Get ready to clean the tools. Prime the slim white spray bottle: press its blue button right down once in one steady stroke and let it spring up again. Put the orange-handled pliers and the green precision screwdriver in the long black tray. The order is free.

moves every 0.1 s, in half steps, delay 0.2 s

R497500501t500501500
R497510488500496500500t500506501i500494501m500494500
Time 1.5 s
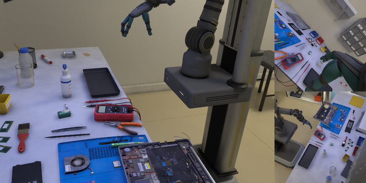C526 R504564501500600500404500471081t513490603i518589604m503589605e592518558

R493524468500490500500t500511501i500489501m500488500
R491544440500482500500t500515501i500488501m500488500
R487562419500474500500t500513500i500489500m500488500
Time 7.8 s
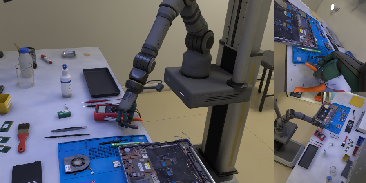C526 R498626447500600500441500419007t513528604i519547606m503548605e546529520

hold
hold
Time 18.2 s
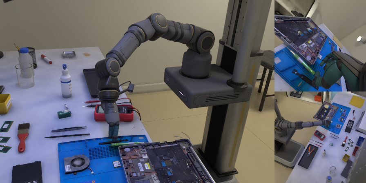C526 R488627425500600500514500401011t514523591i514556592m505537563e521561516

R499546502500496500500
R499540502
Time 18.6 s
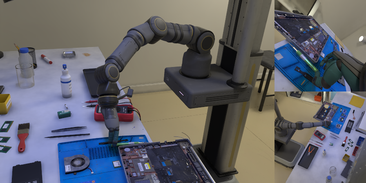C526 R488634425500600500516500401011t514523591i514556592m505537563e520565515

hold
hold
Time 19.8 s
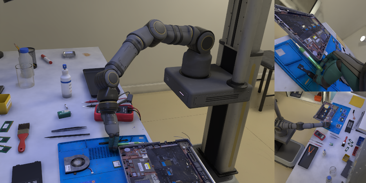C526 R488637425500600500516500401003t514528590i515550591m505537563e520567514

Rt501506497i501494497m500500498
Rt501510494i502489494m500500497
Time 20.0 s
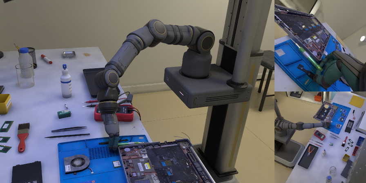C526 R488637425500600500516500401002t514528591i515550592m505537563e520567514

Rt501511494i502489494
Rt501511494i502489494m500500497
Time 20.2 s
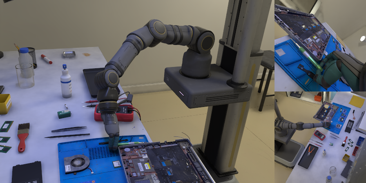C526 R488637425500600500516500401001t515529590i515549591m505537562e520567514

Rm500500497
Rt502510496
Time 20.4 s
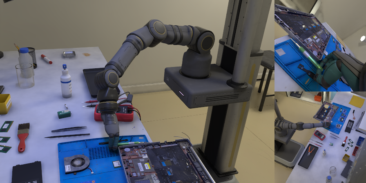C526 R488637425500600500516500401000t514530589i515548590m505537560e520567514

Rm500500497
hold
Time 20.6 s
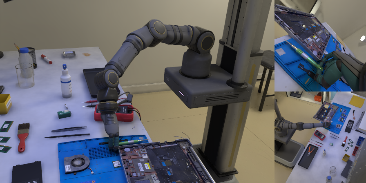C526 R488637425500600500516500401000t514531589i519548590m505537558e520567514

hold
R501488503t503510495m500500498
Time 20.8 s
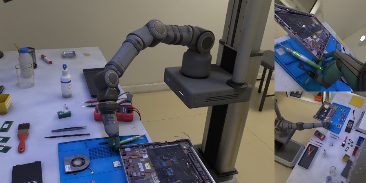C526 R488637425500600500516500401000t514531589i520547590m505537556e520567514

R501474503
R501452503
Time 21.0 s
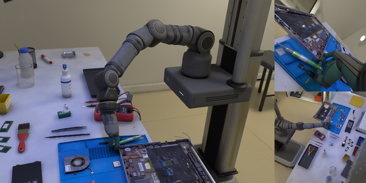C526 R488637425500600500516500401000t514531589i520547590m505537555e520567514

R500438500t504510495i498489494m500501498
R500432500
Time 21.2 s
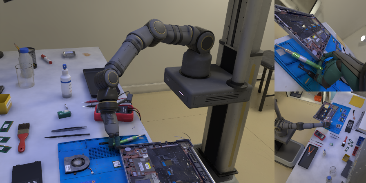C526 R488635425500600500516501401000t514531589i520547590m505537554e520565515

R500436500
R499454502e500486509
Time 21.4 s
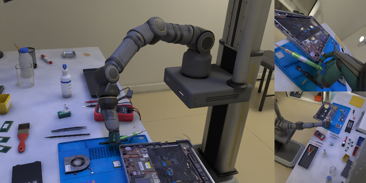C526 R488631425500600500516500401000t514531589i518548591m505537553e520562515

R501474503e498494508
Re497500505
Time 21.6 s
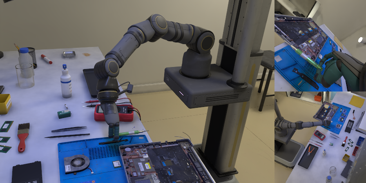C526 R488626425500600500516500401000t515530589i517548591m505538553e521560516

hold
hold
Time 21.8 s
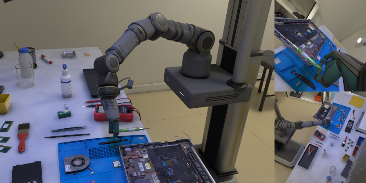C526 R488624425500600500516500401000t516530589i517548591m505538553e521560516

hold
R498472510498504499500
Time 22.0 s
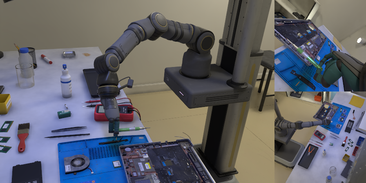C526 R488624425500600500516500401000t516530589i517548591m505538553e521560516

R493446523498508499500
R485432559498520499500
R479438596499532497500
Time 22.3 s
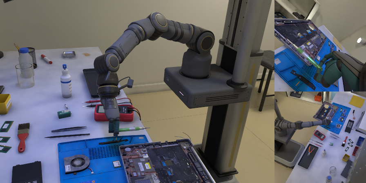C526 R488622426500600500515500401000t516530589i517548591m505538553e521558518

R472460629499542497500
R469478645499546497500
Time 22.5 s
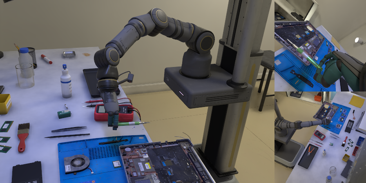C526 R487616430500600499510499401000t516530589i517548591m505538553e521551524

R469494651499548497500
R468500653499548497500
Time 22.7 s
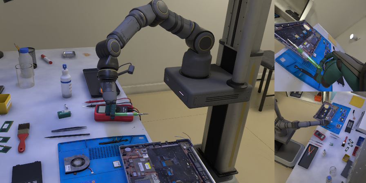C526 R484613440500600499499499400000t516530589i517548591m505538553e522544533

R467502655500550496500
R467502655500550496500
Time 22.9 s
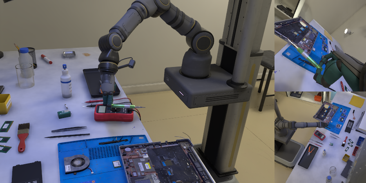C526 R482613452500600498486498401000t516530589i517548591m505538553e525538541

R467502655500550496500
R468502653501548498500
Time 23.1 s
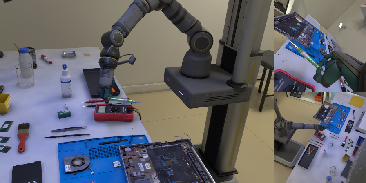C526 R479613464501600498472498404000t516530589i517548591m505538553e529533548

R468502653501548498500
R466502652501548498500
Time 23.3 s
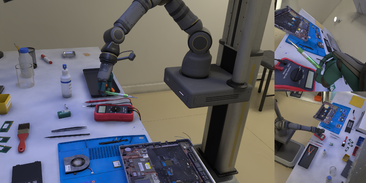C526 R476613476502600497459498409000t516530589i517548591m505538553e533530553

R466502652499548497500
R466504652499550497500
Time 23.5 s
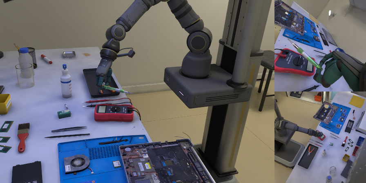C526 R474613487501600497448498415000t516530589i517548591m505538553e537528558

R468502653499550497500
R468502653499550497500
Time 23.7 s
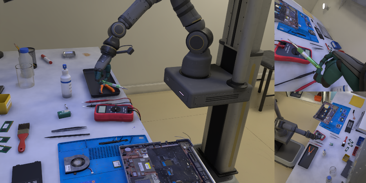C526 R471613499502600496437498422000t516530589i517548591m505538553e540526561

R468502653499548497500
R466502652499548497500
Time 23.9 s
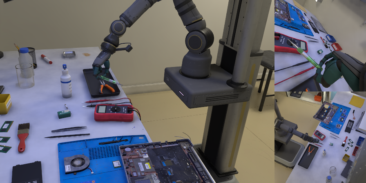C526 R468614511502600495427498432000t516530589i517548591m505538553e544525564

R466502652499548497500
R466502652499550497500
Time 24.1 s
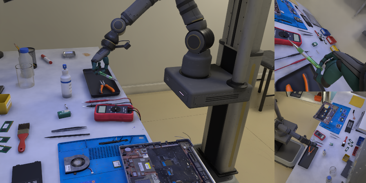C526 R465614523502600495418498442000t516530589i517548591m505538553e546525567

R468504653499550497500
R469508651501548498500t502510496i501488492
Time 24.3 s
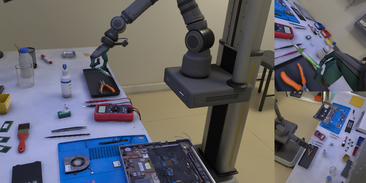C526 R462614535502600494412499453000t516530589i517548591m505538553e547525568

R469524645501546498500
R471542637501540498500
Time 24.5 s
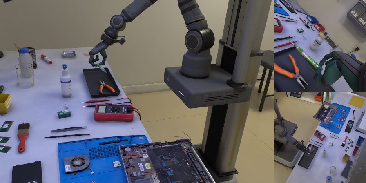C526 R460614547502600493406499466000t516530589i517548591m505538553e547525570

R475568610500528500500
R481586582500516500500
